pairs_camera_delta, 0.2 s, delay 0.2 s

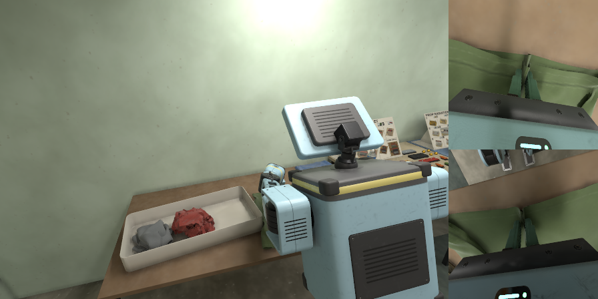R 428 435 1138, 10 91 40, -98 16 -14, 11. L 340 293 1480, 3 76 65, 98 -16 14, 9. Base. Camera 906, -9 -91 -40

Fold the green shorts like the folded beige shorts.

R: position x=+0 y=+2 z=+1 rotation rx=-0.1 ry=+0.0 rz=+0.1 grip=-5 | L: position x=+0 y=+3 z=+0 rotation rx=-0.2 ry=+0.2 rz=-0.4 grip=-5 | base forward=+0 left=+0 turn_left=+0.0
